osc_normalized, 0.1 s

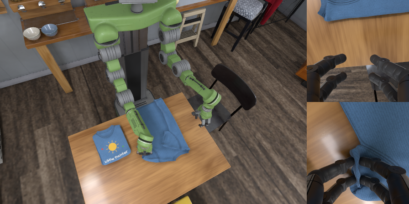R 597 -196 12, 0 0 -100, 44 90 0, 4, tips 18 -11 144, 18 9 143, -18 9 143, -18 -10 144. L 605 202 170, 10 0 -99, -98 18 -10, 40, tips 18 28 147, 18 -28 146, -18 -28 146, -18 28 146. Base. Camera 863 -344 1205, -43 27 -86, 44 90 6

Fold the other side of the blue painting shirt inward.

[0.000, 0.000, -0.005, 0.000, 0.000, 0.000, 0.83, 0.000, -0.007, 0.006, 0.000, 0.011, 0.003, 0.000, 0.016, 0.002, 0.000, -0.011, 0.005, 0.000, 0.000, 0.000, 0.000, 0.000, 0.000, 0.36, 0.000, 0.000, 0.000, 0.000, 0.000, 0.000, 0.000, 0.000, 0.000, 0.000, 0.000, 0.000, 0.000, 0.000, 0.000]
